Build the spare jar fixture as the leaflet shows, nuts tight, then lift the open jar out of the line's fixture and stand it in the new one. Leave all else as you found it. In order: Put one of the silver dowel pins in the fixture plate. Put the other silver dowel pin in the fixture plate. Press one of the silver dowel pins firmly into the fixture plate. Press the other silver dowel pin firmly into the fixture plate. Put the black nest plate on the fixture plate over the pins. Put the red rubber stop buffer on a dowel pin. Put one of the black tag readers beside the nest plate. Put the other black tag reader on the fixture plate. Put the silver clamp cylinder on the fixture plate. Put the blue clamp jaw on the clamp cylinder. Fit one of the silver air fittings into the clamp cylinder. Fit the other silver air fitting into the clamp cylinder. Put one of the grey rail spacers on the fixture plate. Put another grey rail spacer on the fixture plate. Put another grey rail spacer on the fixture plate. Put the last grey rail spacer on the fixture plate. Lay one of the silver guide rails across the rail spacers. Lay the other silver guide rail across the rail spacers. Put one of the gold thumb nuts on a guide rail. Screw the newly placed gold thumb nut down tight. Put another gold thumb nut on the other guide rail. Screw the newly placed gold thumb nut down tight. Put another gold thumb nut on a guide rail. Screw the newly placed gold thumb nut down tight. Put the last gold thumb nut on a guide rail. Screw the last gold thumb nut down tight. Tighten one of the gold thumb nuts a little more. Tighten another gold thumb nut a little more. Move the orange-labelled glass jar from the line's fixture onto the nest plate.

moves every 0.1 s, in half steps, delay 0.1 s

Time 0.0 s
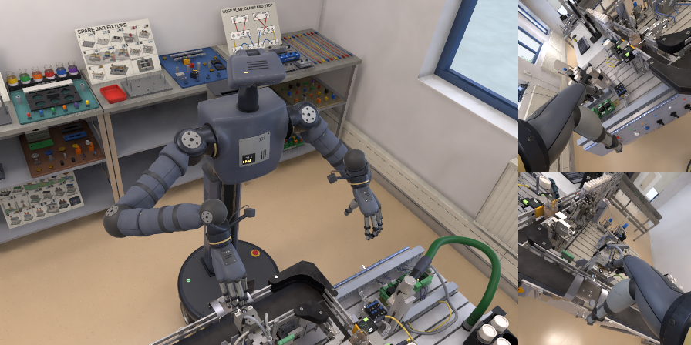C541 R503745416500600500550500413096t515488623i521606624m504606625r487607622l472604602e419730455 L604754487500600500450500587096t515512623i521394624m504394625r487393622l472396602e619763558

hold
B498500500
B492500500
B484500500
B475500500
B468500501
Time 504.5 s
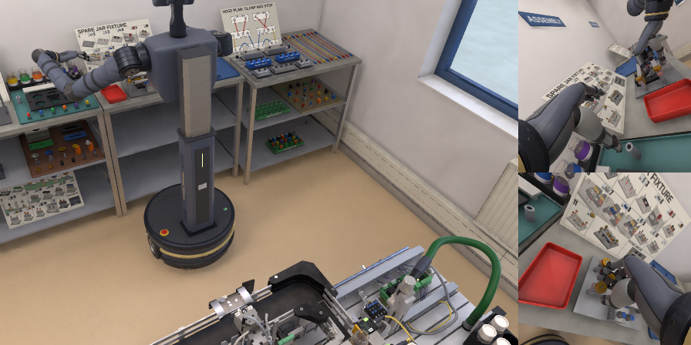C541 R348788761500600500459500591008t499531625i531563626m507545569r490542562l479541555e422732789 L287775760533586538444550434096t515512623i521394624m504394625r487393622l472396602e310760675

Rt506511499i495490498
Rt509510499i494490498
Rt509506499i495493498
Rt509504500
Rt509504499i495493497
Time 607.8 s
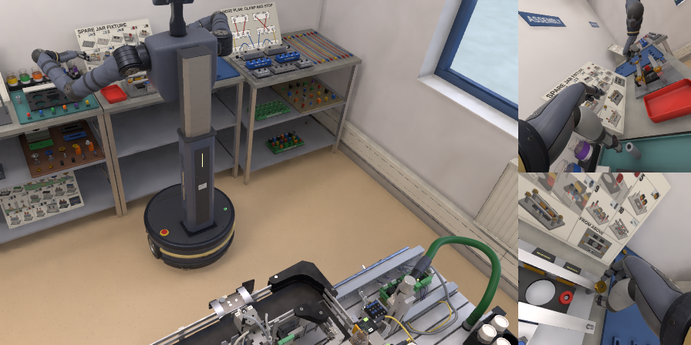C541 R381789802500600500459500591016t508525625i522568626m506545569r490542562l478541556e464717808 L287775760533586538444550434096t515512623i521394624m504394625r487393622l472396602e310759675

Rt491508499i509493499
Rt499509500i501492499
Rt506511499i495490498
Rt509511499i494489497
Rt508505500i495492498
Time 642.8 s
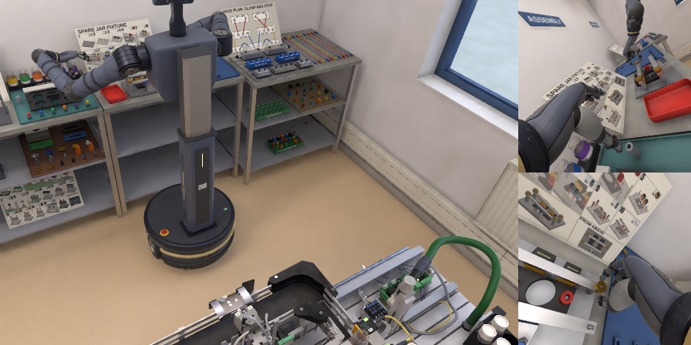C541 R381790802500600500459500591014t504527624i526566625m506545569r490542562l478541556e464717808 L287775760533586538444550434096t515512623i521394624m504394625r487393622l472396602e310759675

Rt498509500i503492500
Rt505511500i496490499
Rt508511499i494489497
Rt508506500i495491498
Rt508504499i495492497
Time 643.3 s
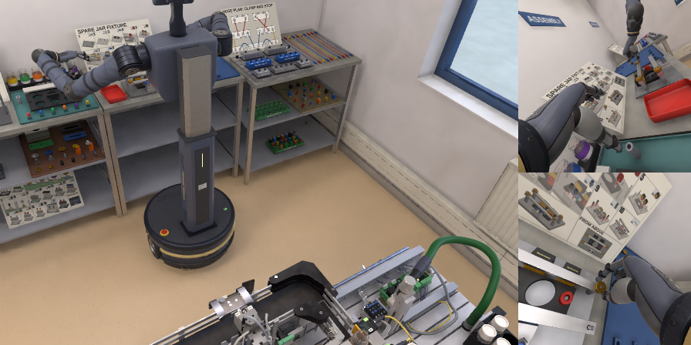C541 R381790802500600500459500591001t502536624i528560626m506545569r490542562l478541556e464717808 L287775760533586538444550434096t515512623i521394624m504394625r487393622l472396602e310759675

Rt509504499i495493497
Rt510504499i494493497
Rt510504499i493493497
Rt512504498i493493497
Rt513505498i494492497
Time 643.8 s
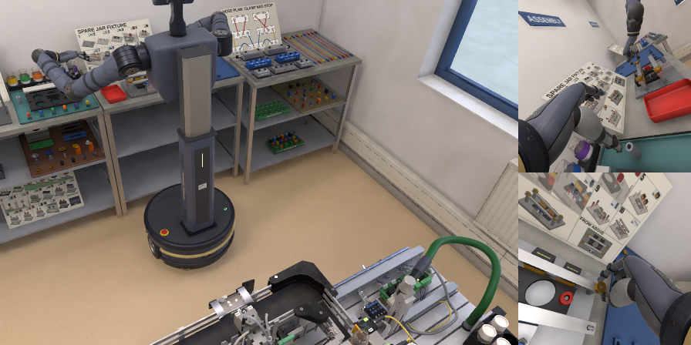C541 R381790803500600500459500591005t505534624i522563626m506545569r490542562l478541556e464717808 L287775760533586538444550434096t515512623i521394624m504394625r487393622l472396602e310759675

Rt513505498i495491497
hold
Rt507505499i498493498
Rt506499500i499500499
Rt505492501i499506500
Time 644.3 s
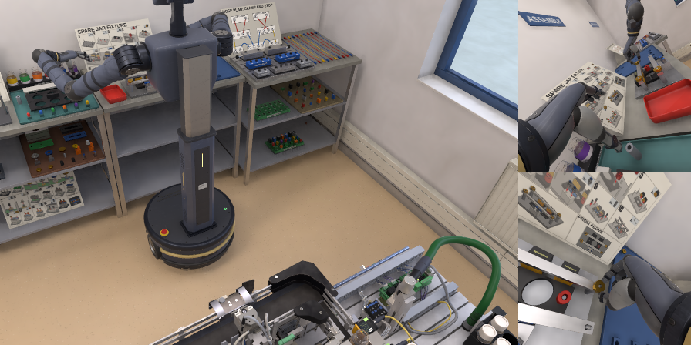C541 R382790803500600500459500591007t510532623i516563625m506545569r490542562l478541556e464717808 L287775760533586538444550434096t515512623i521394624m504394625r487393622l472396602e310759675

Rt505492501i499506500
hold
hold
hold
hold
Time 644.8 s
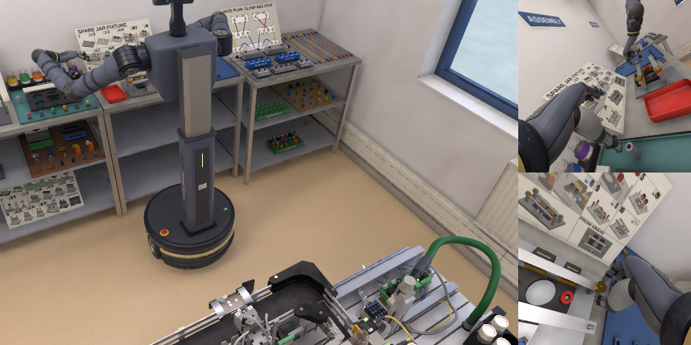C541 R381790802500600500459500591017t515525624i515569625m506545569r490542562l478541556e464717808 L287775760533586538444550434096t515512623i521394624m504394625r487393622l472396602e310759675

Rm500500501
Rm500499504r500500502l500498502
Rl500498503
Rt500498500i500502500m500499504
Rm500500502r500499501
R501502498r500499501
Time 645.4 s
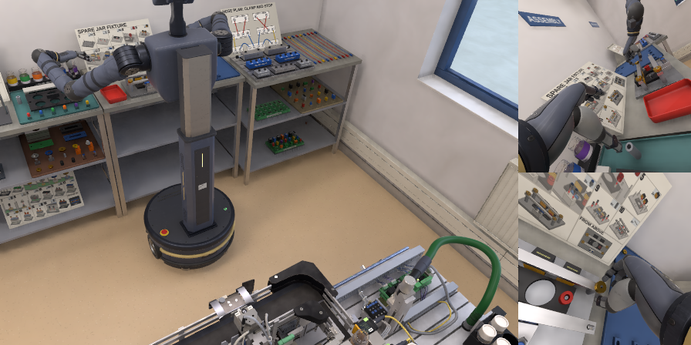C541 R381790802500600500459500591019t515523624i515571625m506544573r490542564l478539559e464717808 L287775760533586538444550434096t515512623i521394624m504394625r487393622l472396602e310759675

Rm500500501
Rr500499501
hold
R500502500
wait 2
R500502500
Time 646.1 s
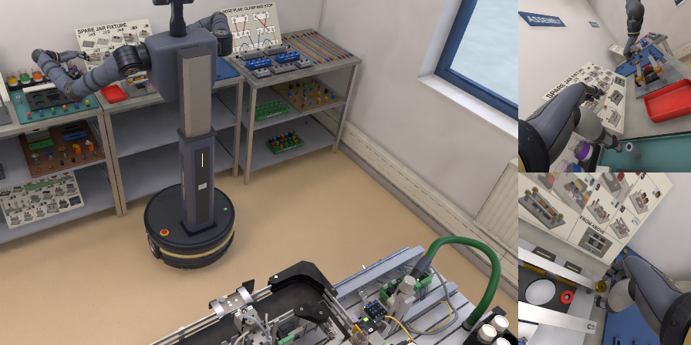C541 R381790802500600500459500591020t515523624i515571625m506543574r490540566l478539559e464718808 L287775760533586538444550434096t515512623i521394624m504394625r487393622l472396602e310759675

hold
hold
R503500500
hold
hold
R501502498
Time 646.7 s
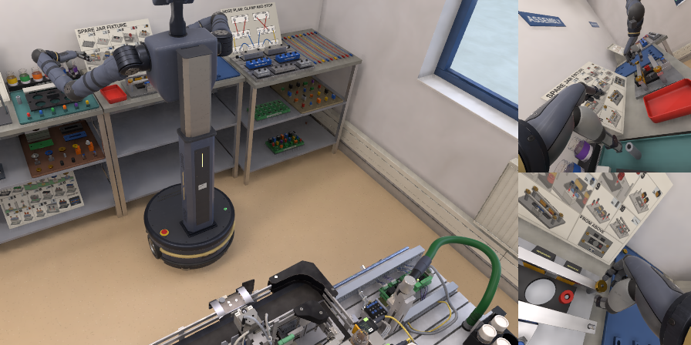C541 R381790802500600500459500591020t515523624i515571625m506543574r490540566l478539559e464718808 L287775760533586538444550434096t515512623i521394624m504394625r487393622l472396602e310759675

hold
R500500500
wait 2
R500498500
R498496499
R498494499
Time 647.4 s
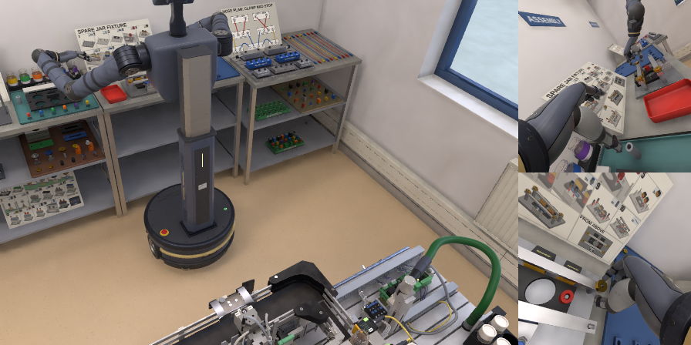C541 R381790802500600500459500591020t515523624i515571625m506543574r490540566l478539559e464718808 L287775760533586538444550434096t515512623i521394624m504394625r487393622l472396602e310759675

hold
R500496500
R502496501
hold
hold
